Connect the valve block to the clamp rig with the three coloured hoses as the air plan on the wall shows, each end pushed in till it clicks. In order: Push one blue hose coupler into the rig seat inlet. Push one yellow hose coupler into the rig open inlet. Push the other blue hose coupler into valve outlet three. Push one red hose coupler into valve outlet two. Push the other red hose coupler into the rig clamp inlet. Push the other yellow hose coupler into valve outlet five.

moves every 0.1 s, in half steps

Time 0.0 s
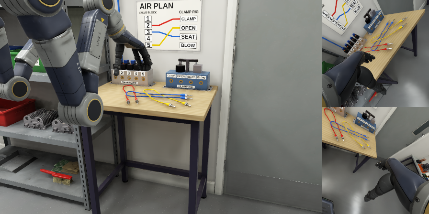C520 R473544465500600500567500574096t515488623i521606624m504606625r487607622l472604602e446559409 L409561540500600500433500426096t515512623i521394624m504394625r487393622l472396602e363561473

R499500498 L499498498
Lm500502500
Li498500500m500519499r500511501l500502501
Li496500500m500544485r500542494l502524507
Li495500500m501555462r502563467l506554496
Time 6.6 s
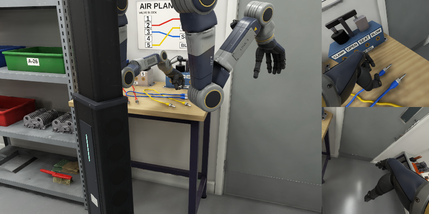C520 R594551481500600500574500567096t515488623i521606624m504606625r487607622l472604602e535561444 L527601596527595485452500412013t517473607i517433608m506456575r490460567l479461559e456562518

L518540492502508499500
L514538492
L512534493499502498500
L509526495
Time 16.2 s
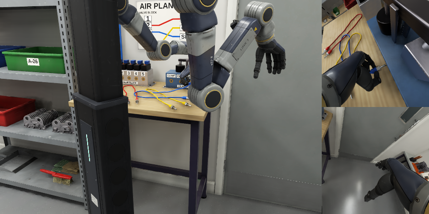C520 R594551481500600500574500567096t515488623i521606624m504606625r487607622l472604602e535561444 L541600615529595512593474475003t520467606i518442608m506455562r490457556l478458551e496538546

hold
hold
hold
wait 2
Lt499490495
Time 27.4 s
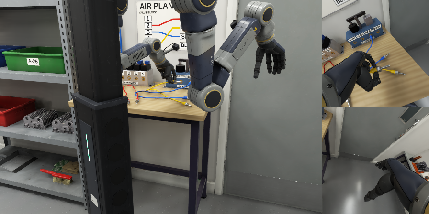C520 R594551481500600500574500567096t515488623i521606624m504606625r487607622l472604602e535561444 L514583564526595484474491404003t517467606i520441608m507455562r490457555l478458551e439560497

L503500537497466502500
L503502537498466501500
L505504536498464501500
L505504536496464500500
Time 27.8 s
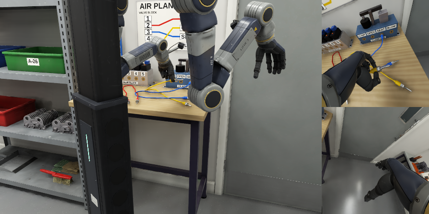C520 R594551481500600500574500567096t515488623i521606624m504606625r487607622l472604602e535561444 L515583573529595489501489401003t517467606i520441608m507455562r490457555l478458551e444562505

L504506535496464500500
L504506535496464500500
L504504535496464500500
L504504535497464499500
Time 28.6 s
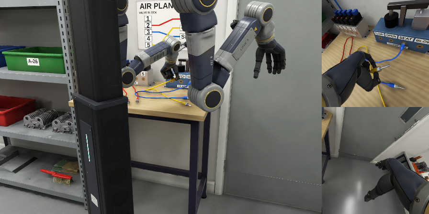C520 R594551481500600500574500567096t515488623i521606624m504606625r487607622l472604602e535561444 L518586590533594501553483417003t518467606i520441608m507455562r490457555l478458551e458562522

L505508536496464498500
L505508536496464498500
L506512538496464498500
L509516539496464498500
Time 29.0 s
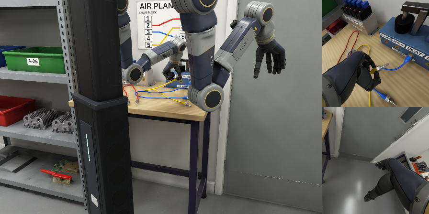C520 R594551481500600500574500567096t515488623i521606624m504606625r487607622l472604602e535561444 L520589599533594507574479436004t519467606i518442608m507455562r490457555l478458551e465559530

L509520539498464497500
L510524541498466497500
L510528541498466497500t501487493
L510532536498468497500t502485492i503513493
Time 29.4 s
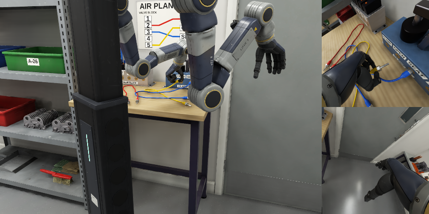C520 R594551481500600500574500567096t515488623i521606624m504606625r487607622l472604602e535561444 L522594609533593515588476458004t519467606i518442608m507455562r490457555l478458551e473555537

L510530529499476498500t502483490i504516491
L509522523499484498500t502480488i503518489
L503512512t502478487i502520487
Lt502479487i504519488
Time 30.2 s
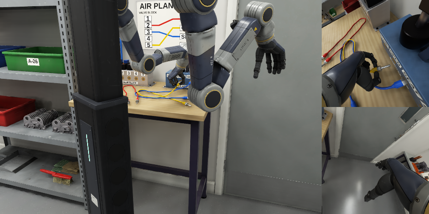C520 R594551481500600500574500567096t515488623i521606624m504606625r487607622l472604602e535561444 L524600614532593518592474470003t519467606i524442608m507455562r490457555l478457550e478552541

Lm500500501l500501500
hold
hold
hold
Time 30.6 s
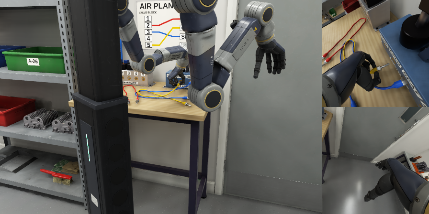C520 R594551481500600500574500567096t515488623i521606624m504606625r487607622l472604602e535561444 L524600614532593518592474470004t519467607i519442608m507455562r490457555l478458550e478552541

L498498501500498500500
L500498507496496500500
L502496511494496501500
L502496511492496502500
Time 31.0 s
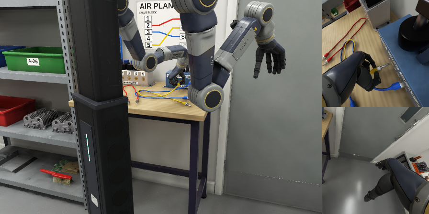C520 R594551481500600500574500567096t515488623i521606624m504606625r487607622l472604602e535561444 L524600616530594515593474473004t519467607i519442608m507455562r490457555l478458550e480550544

L501496509494496501500
L501496509
L501496509
L500498507
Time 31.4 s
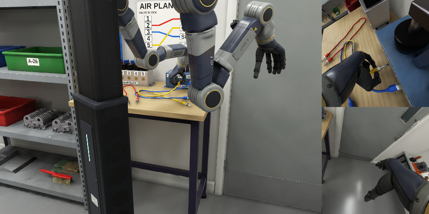C520 R594551481500600500574500567096t515488623i521606624m504606625r487607622l472604602e535561444 L525599618530594514593474475004t519467607i519442608m507455562r490457555l478458550e482548546

L500498507500500500500
L501498509
L501498506
L499498503
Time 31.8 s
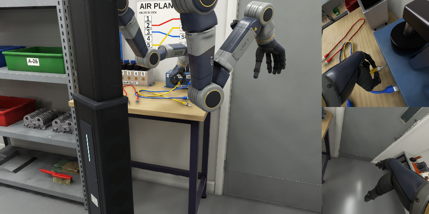C520 R594551481500600500574500567096t515488623i521606624m504606625r487607622l472604602e535561444 L525599620530594514593474475004t519467607i519442608m507455562r490457555l478458550e483546548

hold
hold
Lt502488493i501510495
hold
Lt500489494i501511494
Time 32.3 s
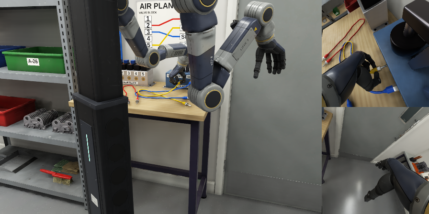C520 R594551481500600500574500567096t515488623i521606624m504606625r487607622l472604602e535561444 L525599620530594514593474475004t519467607i519442608m507455562r490457555l478458550e483546548

L501498506t500486492i502513492
L503498512t501484491i503515491r500500501
L503496517t501485492
L504496519t501488494i502512493r499500500
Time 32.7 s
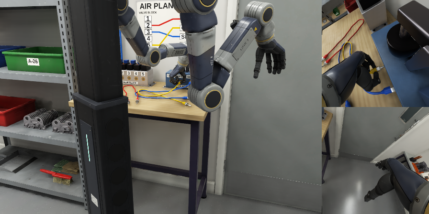C520 R594551481500600500574500567096t515488623i521606624m504606625r487607622l472604602e535561444 L526600622530595514593474475003t517467606i518442608m507455562r490457556l478458550e484545550

L506496522t502486492i503514491
L506498522t503483490i504516489
L507496524t504481489i504518488
L505496525t505480488i505520486
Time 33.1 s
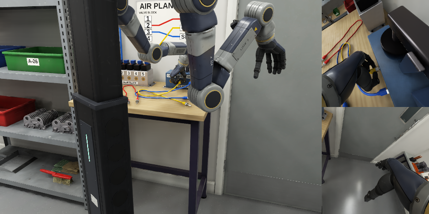C520 R594551481500600500574500567096t515488623i521606624m504606625r487607622l472604602e535561444 L527600625529595513594474476002t515466605i518441608m507455562r489457556l477458550e486541553

L505496525t505478487i505522485
L503496521
L502494515
L501494513502500499500
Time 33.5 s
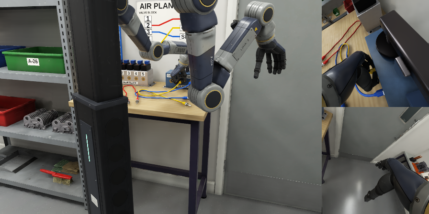C520 R594551481500600500574500567096t515488623i521606624m504606625r487607622l472604602e535561444 L528600627529595513594474476002t514465605i518442608m507455562r489457556l477458550e487539554

hold
hold
L500496507
L497494499
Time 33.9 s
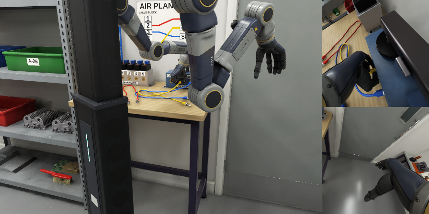C520 R594551481500600500574500567096t515488623i521606624m504606625r487607622l472604602e535561444 L528600627529595514594475476002t515465605i518441608m507455562r489457556l477458550e487540554

L494496494
L492496491
L492496491
hold
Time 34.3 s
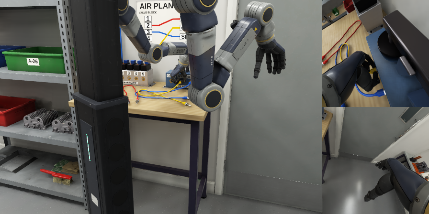C520 R595552482500600500574500567096t515488623i521606624m504606625r487607622l472604602e535561444 L527600626530594514593474475002t516466606i518442608m507455562r489457556l477458550e486542552

hold
R497498495 Lt502488494i502512493
L495498496t499500500i500501500
Lt500501500i500499500
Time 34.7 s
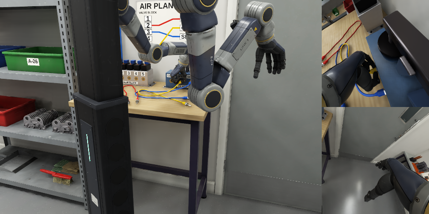C520 R594551481500600500574500567096t515488623i521606624m504606625r487607622l472604602e535561444 L527599626530594514593474475003t516466607i518441609m507455562r489457556l477458550e486542553

L495496496t500503499i500498499
L494480494t500503499i500497499
L495464491t499507500i499492499m500501503r500501502l500501501
L494456482501508502500t500505500m500501506r501503504l501501503
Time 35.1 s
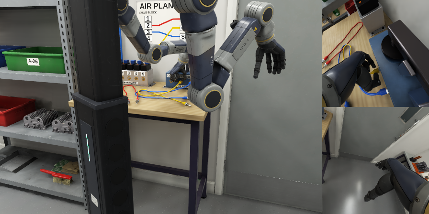C520 R594551481500600500574500567096t515488623i521606624m504606625r487607622l472604602e535561444 L527595625530594514594474476010t516471606i518437608m507455563r489457556l477459550e485542552

L493458472502516503500t501503500r501502506l501502506
L490462464504526502500i500499500m500500506r500501504l501501504
L488468460505532504500m500500506
L487476459505534504500r500500502l500500502
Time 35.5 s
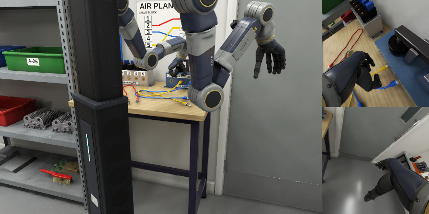C520 R594551481500600500574500567096t515488623i521606624m504606625r487607622l472604602e535561444 L525587618529595511588478458015t517474606i517432608m507456571r490459561l478460555e480549546

L490480459505534504500
L495484459505534504500m500500501r500500502
L497486460506536506500r500500502l501500502
L499488459506536503500r500500502
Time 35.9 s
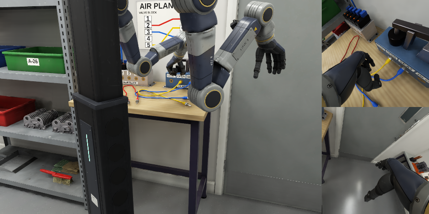C520 R594551481500600500574500567096t515488623i521606624m504606625r487607622l472604602e535561444 L523583609528596507574483435015t517474606i517432608m507456574r490460564l478461558e473555539

L500488461506534503500r500500502
L500494461506534503500l500500501
L500500461507534500500
L502504460507534500500
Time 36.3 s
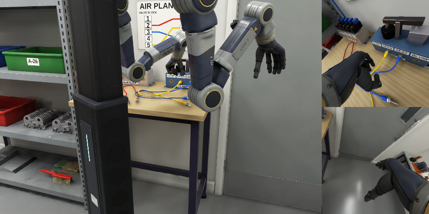C520 R594551481500600500574500567096t515488623i521606624m504606625r487607622l472604602e535561444 L524582600528596505555488417015t517474606i517432608m507456574r490460566l479461559e465559531

L503508461507536500500
L501516462507536500500
L499522463506534499500
L500526465506534499500
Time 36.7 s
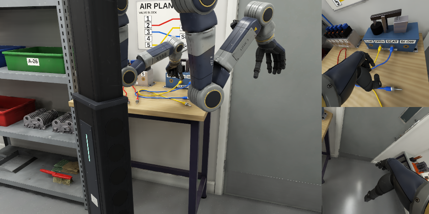C520 R594551481500600500574500567096t515488623i521606624m504606625r487607622l472604602e535561444 L524586592529596502530493405015t517474606i517432608m507456574r490460566l478461559e457562522

L500528468506534499500
L499532466506534499500
L499534466507534496500
L500532468507530496500
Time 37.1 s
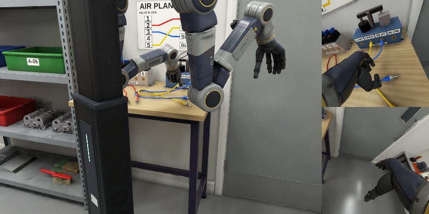C520 R594551481500600500574500567096t515488623i521606624m504606625r487607622l472604602e535561444 L525593584530595499503498400015t517474606i517432608m507456574r490460566l478461559e449562512

L500528472505524497500
L500518484
L499506494500504500500
hold
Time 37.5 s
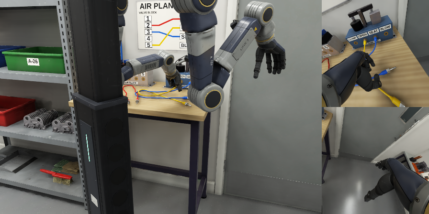C520 R594551481500600500574500567096t515488623i521606624m504606625r487607622l472604602e535561444 L525597580531595497492500400015t517474606i517432608m507456574r490460566l478461559e446562507

hold
L506514499
L515530498502498499500
L520538498
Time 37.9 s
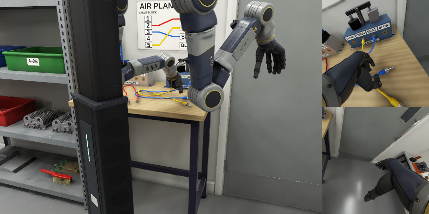C520 R594551481500600500574500567096t515488623i521606624m504606625r487607622l472604602e535561444 L527600580531595498492500400015t517474606i517432608m507456574r490460566l478461559e446562508

L520538498499498498500
L517536497
L514532496
L510524497502500499500
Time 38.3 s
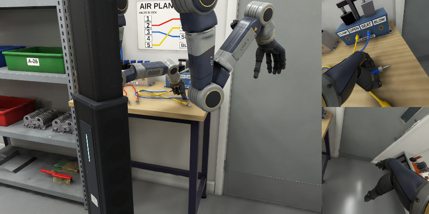C520 R594551481500600500574500567096t515488623i521606624m504606625r487607622l472604602e535561444 L531609580531595498493500400015t517474606i517432608m507456574r490460566l478461559e448562510

L505516497
hold
hold
Lt501496500i501504500
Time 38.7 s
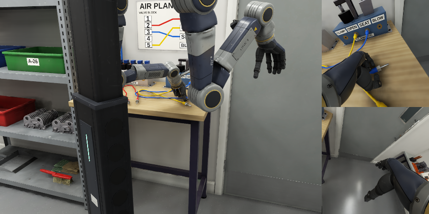C520 R594551481500600500574500567096t515488623i521606624m504606625r487607622l472604602e535561444 L532610580532595498493501400015t517474606i517432608m507456574r490460566l478461559e448562510

Li501505500
Li500505500
Lt500497500i500505500
Li500505500
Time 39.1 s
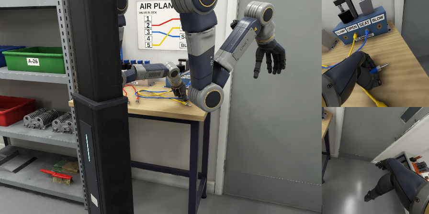C520 R594551481500600500574500567096t515488623i521606624m504606625r487607622l472604602e535561444 L532610580532595498493500400008t518470606i518438608m507456574r490460566l478461559e448562510

L498496501t500502500i501505500
L498490501t500500499i501502499
L500482500t500495498i501504497m500500498r500500498l501500498
L500476500t500493498m500500497r500500497
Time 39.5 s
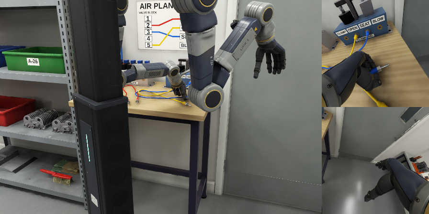C520 R594551481500600500574500567096t515488623i521606624m504606625r487607622l472604602e535561444 L532609580531595498493500400007t518470606i519441607m507456573r490460565l479461559e448562510

L499482498t500497499i500502499m500500497l501500497
Lt500497499i500503500m500500497r500500497
Lm500500497r500500497l500500498
Lt500497499i500505499m500500497l500500498
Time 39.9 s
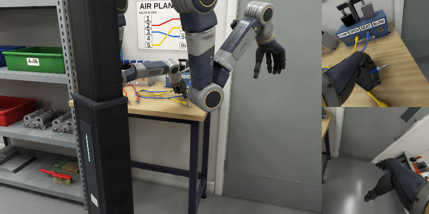C520 R594551481500600500574500567096t515488623i521606624m504606625r487607622l472604602e535561444 L532607580531595498493500400005t518468606i518440608m507456569r490460561l479461556e448562511

Lt500497498i501505498m500500497r500500497l500500498
L494484501500498500500t501493497i502508496m500500497l500499498
L490460503498494501500t501490495i502511494m500500497r500499498l500499498
L483436507498488501500t501489495i502511494r500499498
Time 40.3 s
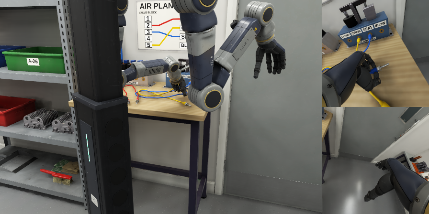C520 R594551481500600500574500567096t515488623i521606624m504606625r487607622l472604602e535561444 L531603580531595498495500400004t518468606i519441607m507456565r490459559l479460553e448562511

L478416513498482501500t501487494i502512494m500499498l500499498
L462414522496478500500m500499498r499499498
L442424532494474501500t502485492i503514493l500499499
L424448540494470501500t502483490i503516491r500499499
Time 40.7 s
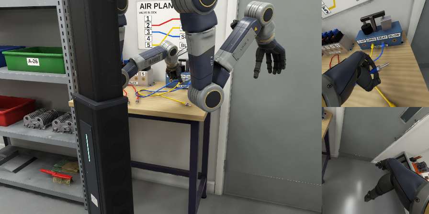C520 R594551481500600500574500567096t515488623i521606624m504606625r487607622l472604602e535561444 L523585585531595501512497401004t518467606i518442608m507455563r490458556l478459551e451563513

L413474546494468501500t502481489i504518489r500498499
L408494549493468500500t502482489i504517489
L408502553493468500500t502485491i503515491l500500499
L407506552493466500500t501489494i502511494m500500499l500499499
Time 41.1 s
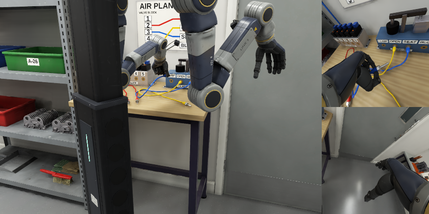C520 R594551481500600500574500567096t515488623i521606624m504606625r487607622l472604602e535561444 L503582596531595503536492407003t519466606i518442608m507455563r490457556l478458551e451563513

L408506549495464499500t500490495
L407508547495464499500
L405508548495464499500
L401508549495464499500
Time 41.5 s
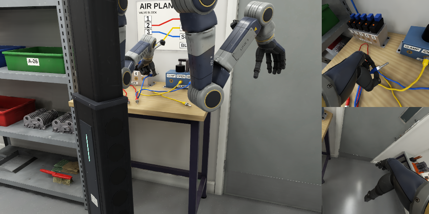C520 R594551481500600500574500567096t515488623i521606624m504606625r487607622l472604602e535561444 L483584608531595507560486421003t519467606i518442608m507455562r490456556l478457550e453562516

L401508549495464499500
L401506549496466498500
L403504548496466498500e503494545
L405506548495468496500
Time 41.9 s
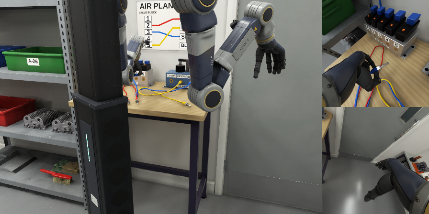C520 R594551481500600500574500567096t515488623i521606624m504606625r487607622l472604602e535561444 L461586619531595511578482441003t519467606i518442608m507455562r490456556l478457550e455562524

L408510549497470495500m500500501l501501501
L416518551498472497500
L428526556499474498500t501487493i503513493
L454534557499478498500t500485491i503515491
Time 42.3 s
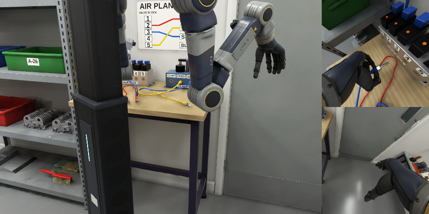C520 R594551481500600500574500567096t515488623i521606624m504606625r487607622l472604602e535561444 L442590631531594515589477460003t519467606i519442608m507455563r490456556l478458551e455559537

L481540551499482498500t501482490i503517489
L500538539500486500500t502480488i501519487
L507532528500492500500t503479487i504521486
L506518515t503478486i505522485
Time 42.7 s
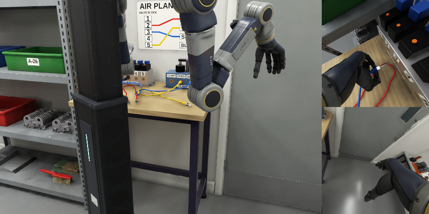C520 R594551481500600500574500567096t515488623i521606624m504606625r487607622l472604602e535561444 L441599641531594517592475469003t519466606i518442608m507455563r490456556l478458551e456555545

L502506503
hold
Lt501482490i504519488m500500499l500500499
Lt500487493i503515491m500499498r500500498l500499499
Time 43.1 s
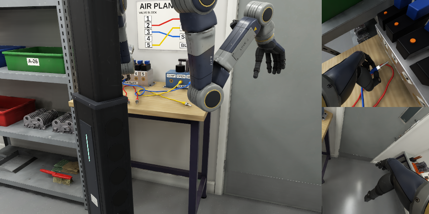C520 R594551481500600500574500567096t515488623i521606624m504606625r487607622l472604602e535561444 L441600642531594518592476470002t519466605i518442608m507455563r490456556l478458551e456555546

Lt499491496i502511494r500500499
Lt499491495m499500500
Lm500500501
hold
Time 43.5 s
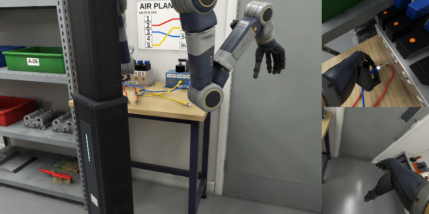C520 R594551481500600500574500567096t515488623i521606624m504606625r487607622l472604602e535561444 L441600642531594518592476470003t519466606i518441608m506454562r490456555l478457550e456555546

hold
hold
hold
hold
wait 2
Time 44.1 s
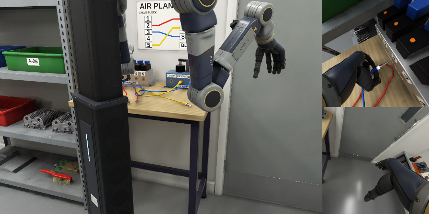C520 R594551481500600500574500567096t515488623i521606624m504606625r487607622l472604602e535561444 L441600642531594518592476470003t519466606i518441608m507454562r490456555l478457550e456555546

hold
hold
hold
hold
hold
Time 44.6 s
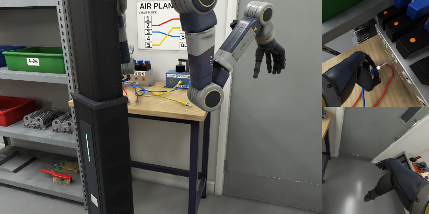C520 R594551481500600500574500567096t515488623i521606624m504606625r487607622l472604602e535561444 L441600642531594518592476470003t519466606i518441608m507454562r490456555l478457550e456555546

hold
hold
hold
hold
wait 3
